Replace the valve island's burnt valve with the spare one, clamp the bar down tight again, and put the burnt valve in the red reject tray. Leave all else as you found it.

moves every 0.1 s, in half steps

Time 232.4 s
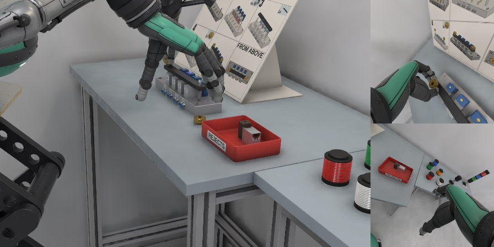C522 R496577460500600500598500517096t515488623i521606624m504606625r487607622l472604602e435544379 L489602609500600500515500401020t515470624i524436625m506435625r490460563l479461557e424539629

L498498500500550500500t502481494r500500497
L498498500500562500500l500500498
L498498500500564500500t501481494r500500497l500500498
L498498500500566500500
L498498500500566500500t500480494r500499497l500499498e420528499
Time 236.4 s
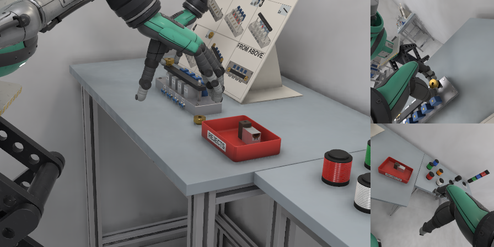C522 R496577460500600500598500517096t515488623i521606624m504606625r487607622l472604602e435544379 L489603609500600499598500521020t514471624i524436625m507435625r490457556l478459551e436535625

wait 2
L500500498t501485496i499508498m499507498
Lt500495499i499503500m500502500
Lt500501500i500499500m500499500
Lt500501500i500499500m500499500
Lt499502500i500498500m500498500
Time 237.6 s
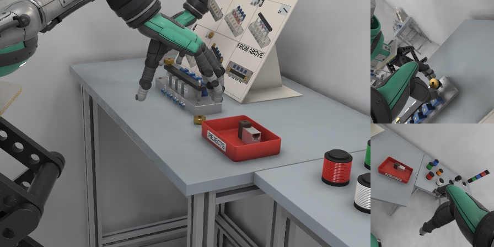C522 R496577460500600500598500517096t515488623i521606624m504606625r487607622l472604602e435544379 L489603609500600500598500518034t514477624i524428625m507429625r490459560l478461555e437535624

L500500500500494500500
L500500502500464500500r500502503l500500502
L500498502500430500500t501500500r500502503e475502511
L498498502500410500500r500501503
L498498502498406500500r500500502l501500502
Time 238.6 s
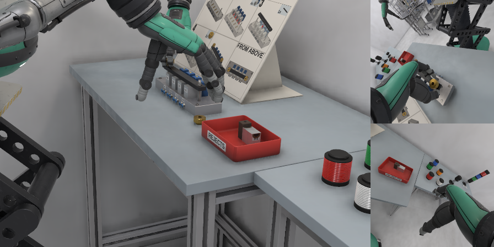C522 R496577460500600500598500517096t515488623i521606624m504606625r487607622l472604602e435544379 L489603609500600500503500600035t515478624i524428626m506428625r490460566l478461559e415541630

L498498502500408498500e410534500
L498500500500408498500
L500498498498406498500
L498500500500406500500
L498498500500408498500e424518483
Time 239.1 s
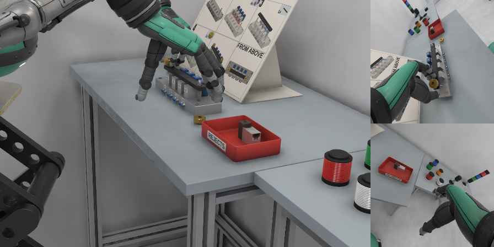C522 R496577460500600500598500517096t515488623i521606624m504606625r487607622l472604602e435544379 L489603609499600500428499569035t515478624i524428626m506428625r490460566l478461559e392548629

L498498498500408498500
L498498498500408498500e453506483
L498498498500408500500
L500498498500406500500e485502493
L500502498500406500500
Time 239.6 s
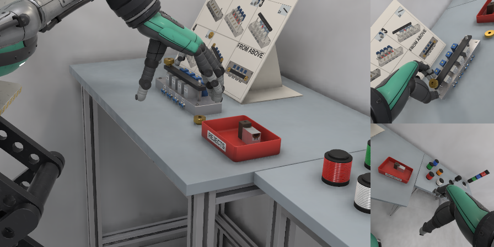C522 R496577460500600500598500517096t515488623i521606624m504606625r487607622l472604602e435544379 L488603608500600499400499492035t515478624i524428626m506428625r490460566l478461559e381549626

L502500500502406498500
L502498500502406500500
L502498500502406500500e571490520
L500500500502408500500
L500500500502406502500
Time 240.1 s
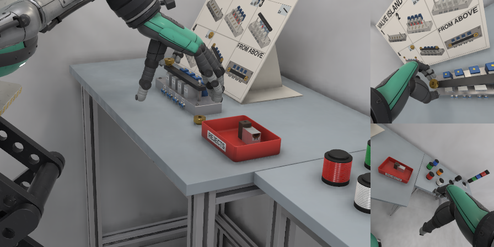C522 R496577460500600500598500517096t515488623i521606624m504606625r487607622l472604602e435544379 L489602608501600499439500421035t515478624i524428626m506428625r490460566l478461559e395547630

L500500500502406502500
L500500500502406502500
L500500502501406504500
L500498502501412504500
L500498500501444504500
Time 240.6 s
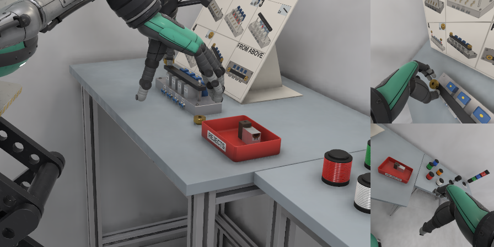C522 R496577460500600500598500517096t515488623i521606624m504606625r487607622l472604602e435544379 L489602609501600500514500401035t515478624i524428626m506428625r490460566l478461559e421540630

hold
L498500500500496502500
Lt500498500i500504500m500503500
Lt500495500i500506500m500505500
Li500507500
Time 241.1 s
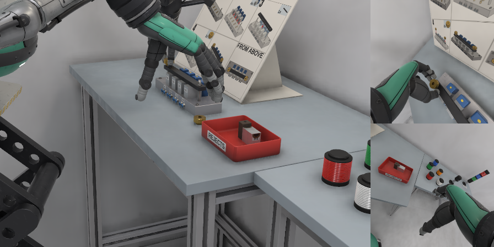C522 R496577460500600500598500517096t515488623i521606624m504606625r487607622l472604602e435544379 L489602609500600500519500402028t515475624i524432626m506432625r490460566l478461559e423539629

Lt500496500i500507500m500505500
Lt500496500i500507500m500505500
Lt500501500i499502499m500505500
Lt500499500i499504499m500501500
Lt500491498i499507498m500503498r500500499l501500499
Lt501482495i499511497m500506497r500500497l501500497
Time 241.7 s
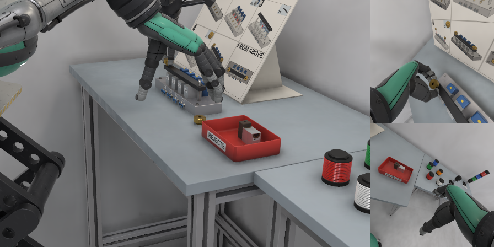C522 R496577460500600500598500517096t515488623i521606624m504606625r487607622l472604602e435544379 L489603609500600500518500402022t515473625i524436626m506436626r490460566l479461559e423539629

Lt502478493i498513496m500509496
L500498500500504500500r500500497
L500498500500526500500t502479493i497513496m500510496r500500497l501500497
L500498500500550500500
L498498500500564500500r500500497
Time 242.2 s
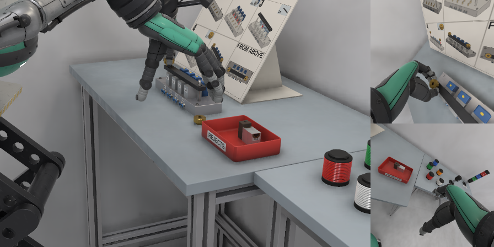C522 R496577460500600500598500517096t515488623i521606624m504606625r487607622l472604602e435544379 L489603609500600500501500400020t515471624i524437626m507436625r490460561l479461555e419540630

L498498500500566500500r500499497l500500498
L498500500500564498500
L498500500500564498500e420526499
L498498500500566500500r500499498l500499499
L498498500500566500500
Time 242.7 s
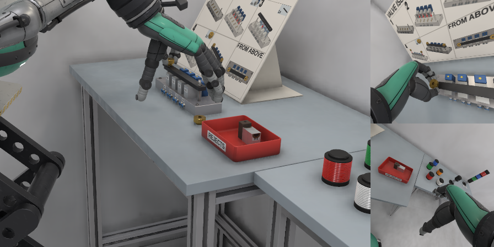C522 R496577460500600500598500517096t515488623i521606624m504606625r487607622l472604602e435544379 L489603609500600500445500417020t516471624i524437626m507436625r490459558l479461553e401546630

L498500500498564500500
L498498500498564500500r499499499l500499499e432524485
L498498500500566500500
L498500500500566498500
L496498499498564500500i498514495r500499499l500499499
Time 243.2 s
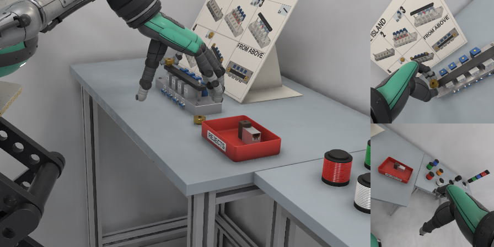C522 R496577460500600500598500517096t515488623i521606624m504606625r487607622l472604602e435544379 L489603609500600501408500462020t516471624i524436626m507436625r490458557l478459551e385550627

L496498499498564500500
L498500500498564500500e483502494
L498500500498564500500
L498498502498566500500
L498500502498566502500e515500505
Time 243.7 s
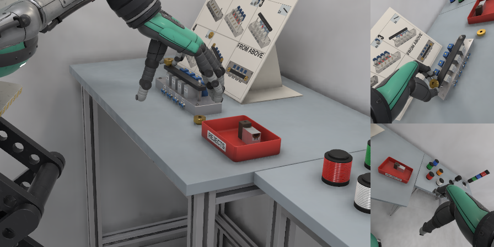C522 R496577460500600500598500517096t515488623i521606624m504606625r487607622l472604602e435544379 L489603609500600501402500519020t516471624i525436626m507436625r490457556l478458551e382549626

L498500502498564502500
L498500502500564500500
L498500502500566500500
L498500502500566502500
L498500502498566502500
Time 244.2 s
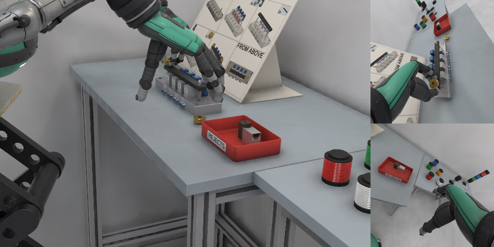C522 R496577460500600500598500517096t515488623i521606624m504606625r487607622l472604602e435544379 L489603609501600501429500570020t516471624i525436626m507436625r490457556l478458551e390548629

L498500502498566502500
L498500502500566502500
L498500502500564502500
L498500502500564502500
L497500503502566502500
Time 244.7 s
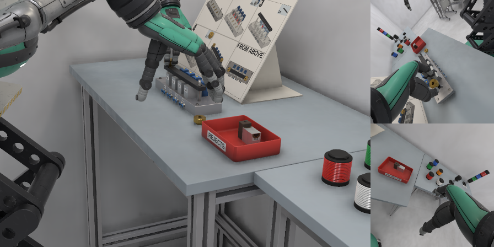C522 R496577460500600500598500517096t515488623i521606624m504606625r487607622l472604602e435544379 L489603609501600500480500598020t515471624i525437626m507436625r490457556l478458551e405544631

L498500502502566502500
L500500502500566502500
L500500502500564502500
L500500502502564502500e561480491
L500500502502566502500
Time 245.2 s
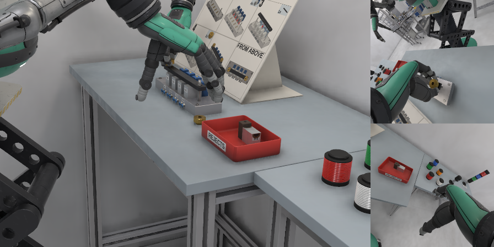C522 R496577460500600500598500517096t515488623i521606624m504606625r487607622l472604602e435544379 L489603609501600499538500593020t515471624i525437626m507436625r490457556l478458551e421540630

L500500502502566502500
L500500502502564502500e548484486
L500500502502564500500
L500500502502564500500t504482494i497512496m499510496
L500500502500566500500t504480494i497513496m499511496
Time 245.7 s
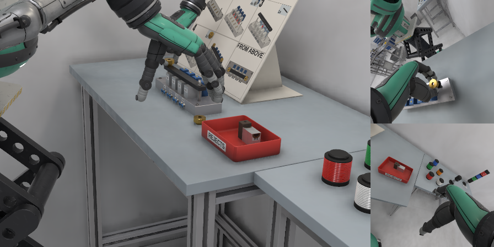C522 R496577460500600500598500517096t515488623i521606624m504606625r487607622l472604602e435544379 L489603609501600500583500556020t515471624i525437626m507436625r490457556l478458551e432536626

L500500502500566502500
L500500500502560500500m499510496
L502500500502538500500
hold
hold
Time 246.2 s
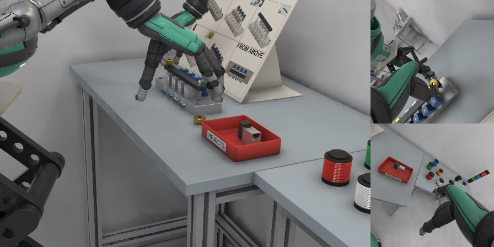C522 R496577460500600500598500517096t515488623i521606624m504606625r487607622l472604602e435544379 L489603609500600500598500518020t516471624i524437626m505437625r490457556l478458551e436535624

L500500502
Lt501484495i499511497m500507497
Lt500495499i500504499m500502499
Lt500501500i500499500m500499500
Lt500501500i499498500m500499500
Lt501502500i499498500m500498500
Lt501502500i500498500m500498500
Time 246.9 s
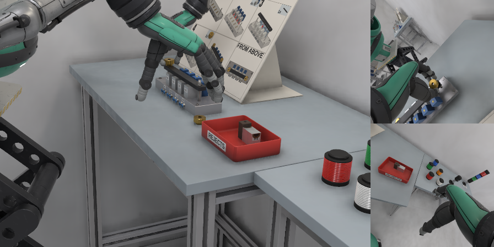C522 R496577460500600500598500517096t515488623i521606624m504606625r487607622l472604602e435544379 L489603609500600500598500518024t515473624i524434626m505434625r490457556l478458551e436535624

Lt500506500i500493500m500494500r500501501l500501501
Lt499504500i500494499m501494500r500503503
Lm501496500r500502506l501502505
Lr500501504l501501504
L500500500500494500500r500500503l501501506e502490498
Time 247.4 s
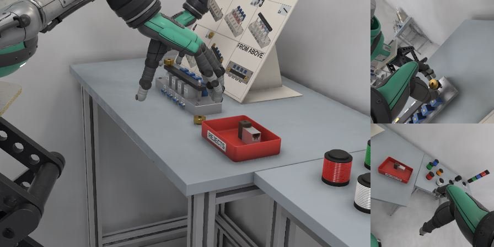C522 R496577460500600500598500517096t515488623i521606624m504606625r487607622l472604602e435544379 L489603609500600500598500519035t515478624i524428625m506428625r490460561l478460555e436535624

L500500500500464500500r500500502
L500498500500430500500r500500502l500501504
L498500502500410500500i500501500r500500502l500500502
L498498502500406500500r500500502
L498498502498406500500r500500502
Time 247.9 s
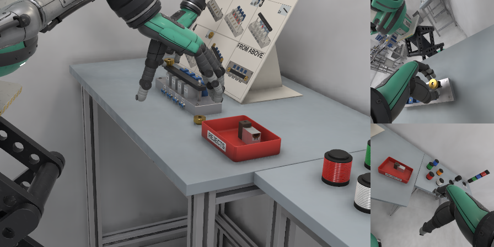C522 R496577460500600500598500517096t515488623i521606624m504606625r487607622l472604602e435544379 L489603609500600501571500570035t515478624i524429625m506428625r490460564l478461559e430537627

L498498500498406498500r500500502
L498500500500406498500
L498500500500408500500
L500498502498408500500
L500498502498406498500e408534500
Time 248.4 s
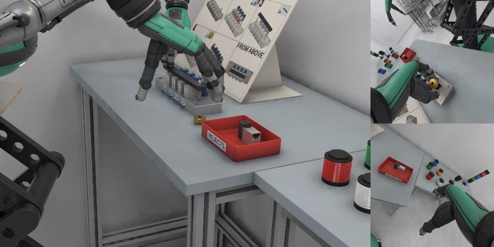C522 R496577460500600500598500517096t515488623i521606624m504606625r487607622l472604602e435544379 L489603609499600500496500600035t515478624i524429625m506428625r490460566l478461559e410542631

L498498500500406498500
L498498498500406498500
L498500498500408498500
L498500498500408498500e424518483
L498498498500408498500
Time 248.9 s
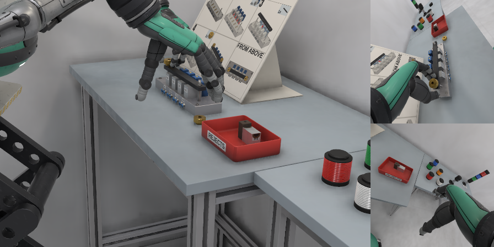C522 R496577460500600500598500517096t515488623i521606624m504606625r487607622l472604602e435544379 L488603609499600501422499563035t515478624i524429625m506428625r490460566l478461559e389549628

L500498500500406498500e450504485
L498500500500406498500
L498500498500408500500
Re500502500 L501498496500408500500e506500501
L502498498500406498500
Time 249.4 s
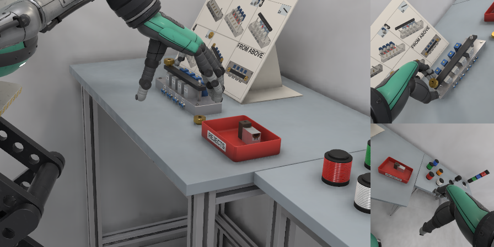C522 R496577460500600500598500517096t515488623i521606624m504606625r487607622l472604602e435544379 L488603608499600499401499485035t515478624i524429625m506428625r490460566l478461559e382549626

L502498500502406498500
L502500500502406500500
L502500500502406502500
L502500500502406502500
L502498500502406502500
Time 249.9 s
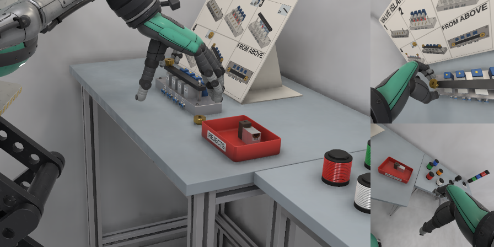C522 R496577460500600500598500517096t515488623i521606624m504606625r487607622l472604602e435544379 L489603609501600499446500416035t515478624i524429625m506428625r490460566l478461559e400545630

L500498500502406502500
L500498500502406502500
L500500500501414504500e593472488
L500498500501444504500
L500496500
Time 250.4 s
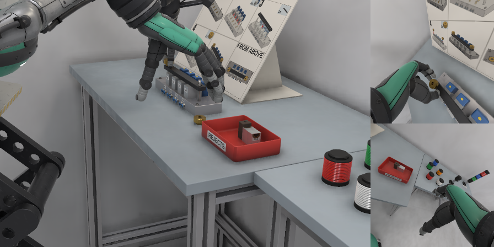C522 R496577460500600500598500517096t515488623i521606624m504606625r487607622l472604602e435544379 L489603609501600500517499401035t515478624i524429625m506428625r490460566l478461559e423538629

L498500500502496502500
Lt500497500i500502500m500503500
Lt500495500i500504500m500505500
L500498500i500504500
Lt500496500i500504500m500505500
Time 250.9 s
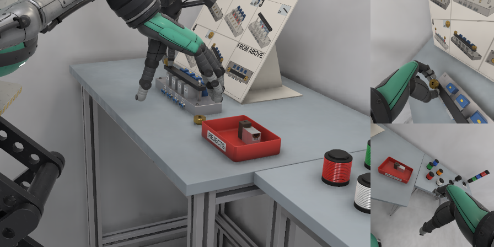C522 R496577460500600500598500517096t515488623i521606624m504606625r487607622l472604602e435544379 L489603609500600500518500402027t515474624i524432625m506433625r490460566l478461559e424538629

Lt500496500i500504500m500505500
Lt500496500i500504500m500505500
Lt500501500i500502500m501500500
Lt500493498i499503499m500504498r500500499
Lt501484495i499506498m500507496r500500497l501500497
Lt502478493i499509497m499510496
L500500500500504500500i499509497r500500497
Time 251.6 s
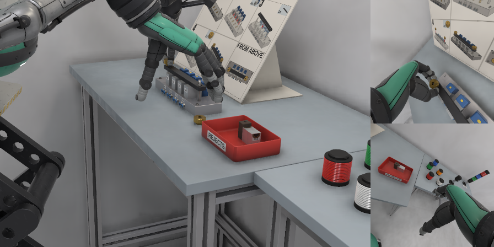C522 R496577460500600500598500517096t515488623i521606624m504606625r487607622l472604602e435544379 L489603609500600500518500402021t515471624i524436625m506436625r490460563l479461557e424538629

L500500500500526500500m500510496r500500497l501500498
L498500500500550500500i498509497l501500498
L498500500500562500500r500500497l500500498
L498500500500564500500r500500497l500500498
L500500500500566500500
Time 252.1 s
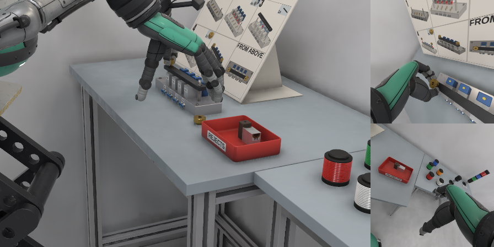C522 R496577460500600500598500517096t515488623i521606624m504606625r487607622l472604602e435544379 L489603609500600500477500403020t516471624i523435625m506436625r490460560l479461554e413542631

L498500500500566500500r500499498l500499498
L498500500500564500500
L498500500498564500500e422528491
Re500494500 L498500500498566500500r500499499l500499498
L498500500498566498500
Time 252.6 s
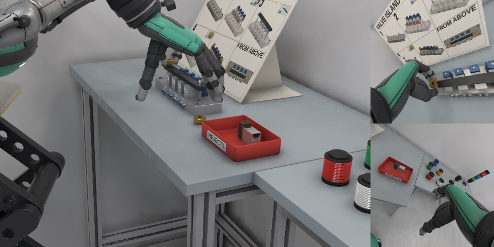C522 R496577460500600500598500517096t515488623i521606624m504606625r487607622l472604602e435544379 L489603609499600500427500432020t516471624i523435625m506436625r490459558l478459552e393548629

L498500500500564498500
L498500500500564500500t500480493r499499499
L498500500498564500500
L498500500498566500500e472504490
L498500500498566500500
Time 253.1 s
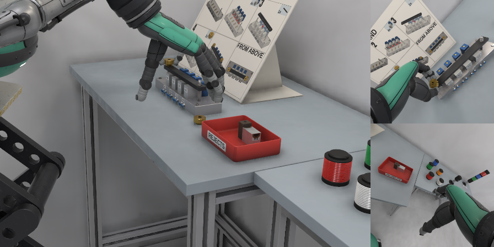C522 R496577460500600500598500517096t515488623i521606624m504606625r487607622l472604602e435543379 L489603609500600501401500484020t516470624i523435625m507436625r490458556l478459551e382549626

L498500500498564500500
L498500502500564500500e508500502
L500500500500564500500
L500500500500566502500t500481494i499511497m499511496r500499499l500499500
L500500500498566502500
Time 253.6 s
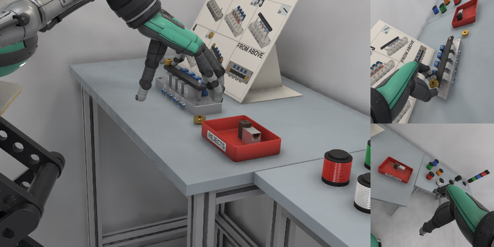C522 R496577460500600500598500517096t515488623i521606624m504606625r487607622l472604602e435543379 L489603609500600501409500541020t516470624i523435625m506436625r490458556l478459551e384548627

L498500500498566502500e537500510
L498500502500566500500
L498500502500566500500
L498500502500564500500
L500500500500564500500
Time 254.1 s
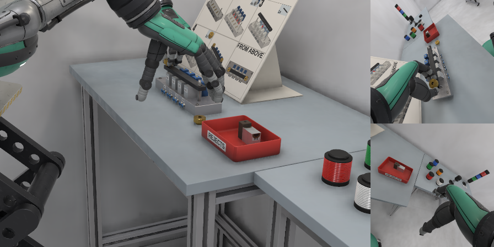C522 R496577460500600500598500517096t515488623i521606624m504606625r487607622l472604602e435543379 L488603609500600500447501585020t515470624i524435625m506435625r490457556l478458551e396547630

L500500500502566500500
L500500502502566500500
L500500502500564500500
L500500502500564500500
L500500502502564500500
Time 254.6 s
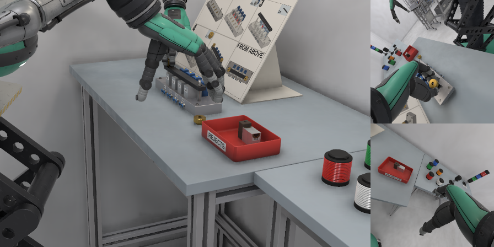C522 R496577460500600500598500517096t515488623i521606624m504606625r487607622l472604602e435543379 L489603609501600499503501600020t514470624i524436625m506436625r490457556l478458551e412542631

L500500500502566500500
L500500500502566500500
L500500502500564500500e556482490
L500502502500564500500t503481494i499509497
L500500500502564500500
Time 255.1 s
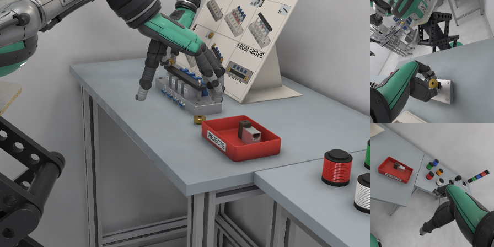C522 R496577460500600500598500517096t515488623i521606624m504606625r487607622l472604602e435543379 L489603609501600499559500581020t514471624i524436625m506436625r490457556l478458551e426538628

L500500500502564500500
L500502500502564502500
L500500500500564500500
L500500500500564500500e529490488
L500502502500560500500
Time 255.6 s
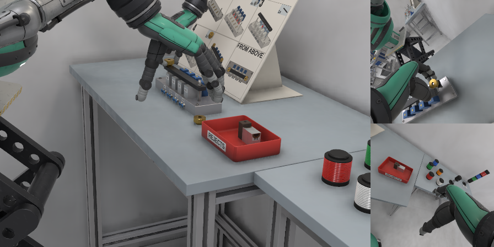C522 R496577460500600500598500517096t515488623i521606624m504606625r487607622l472604602e435543379 L489603609500600499594500535020t516471624i524436625m506436625r490457556l478458551e435536625

L500500502502540500500
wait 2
Lt501485496i498507498m500508497
Lt500495499i499502499m500503499
Lt500501500i500499500m500499500
Lt500501500i501499500
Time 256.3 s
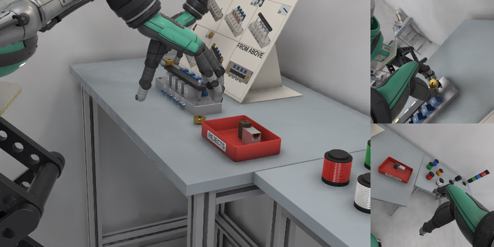C522 R496577460500600500598500517096t515488623i521606624m504606625r487607622l472604602e435543379 L489603609500600500598500518023t515472624i524435625m505435625r490457556l478458551e437535624

Lt500502500i501498500m500498500
Lt500502500i500498500m500498500
Lt500505500i500495500m500494500r500501501l500501501
Lm501494500r500501502l501503503
Li499497500m501496500r500502506l501503504
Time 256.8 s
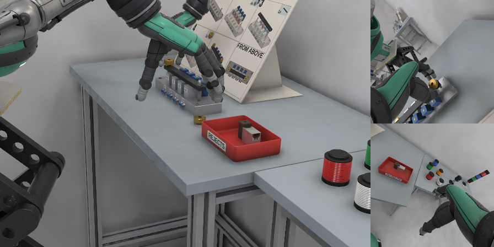C522 R496577460500600500598500517096t515488623i521606624m504606625r487607622l472604602e435543379 L489603609500600500598500518033t515477624i525430625m506428625r490458557l478460552e436535624

Lr500501504l500501504
L500500498500494500500r500502504l500500503
L500500500500462500500i500499501r500502503
L498500502500426500500r500501503l501500502
L498500502498406500500e459506518
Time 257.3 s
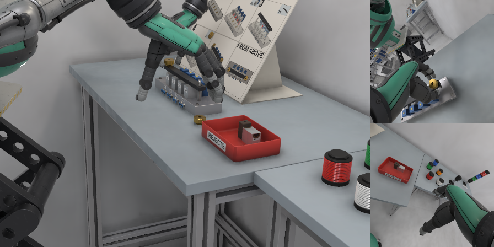C522 R496577460500600500598500517096t515488623i521606624m504606625r487607622l472604602e435543379 L489603609500600500586500551035t515478624i524428626m506428625r490461563l478460557e434536625

L498500502498404500500r500500502l501500502
L500498500500404500500r500500502
L498498500500404500500l500500502
L498498500500402498500r500499501
L498500502498402498500
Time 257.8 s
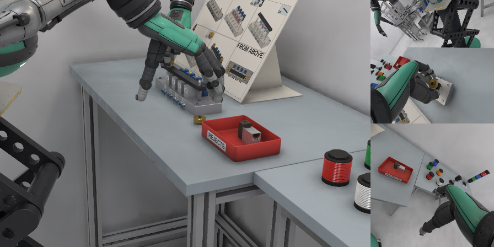C522 R496577460500600500598500517096t515488623i521606624m504606625r487607622l472604602e435543379 L489603609500600501516499599035t515478624i524428626m507428625r490460566l478461559e418540630

L498500502498404498500m500501500
L498500500500404498500
L498500498500404500500e405532493
L500500498500404498500
L504500501500402498500
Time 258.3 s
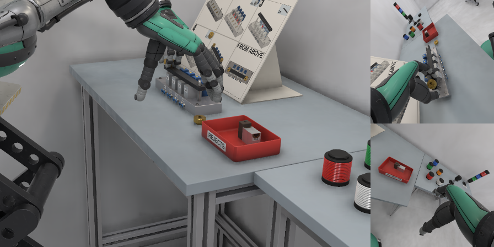C522 R495577460500600500598500518096t515488623i521606624m504606625r487607622l472604602e435544379 L487603608499600500435499576033t515478624i526431625m507429625r490460566l478460559e394547630

L507500504501402496500e428512482
L513500507501404496500i497497500e444510483
L504502501500406498500e460500487
L498500498502408500500
Re500502500 L497500497502408500500e494498499
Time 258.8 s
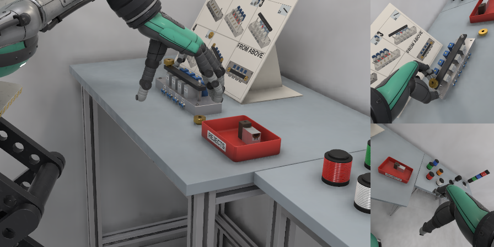C522 R496577460500600500598500517096t515488623i521606624m504606625r487607622l472604602e435543379 L488604609499600500400499502035t515478624i524429625m507429625r490460566l478460559e382548626

L500498498500406500500
L502498498500404498500
L504500499502404498500e566492517
L502500500502402500500
L502498500502402502500
